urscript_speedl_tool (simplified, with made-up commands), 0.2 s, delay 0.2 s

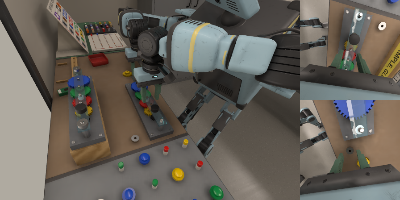R -40 411 671, 0 100 0, -93 0 -38, 40. L 19 372 434, 0 100 0, -93 0 -38, 41. Base. Camera 458, 3 66 75, 100 -5 0

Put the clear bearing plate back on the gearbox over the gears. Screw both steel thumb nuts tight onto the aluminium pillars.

right: speedl(in_tool([0.000, 0.000, 0.000, 0.00, 0.00, 0.00]), a=5)
right: rq_move(161)
left: speedl(in_tool([0.152, 0.134, -0.021, 0.00, 0.00, 0.00]), a=5)
left: rq_move(160)
set_base([0.000, 0.000, 0.00])
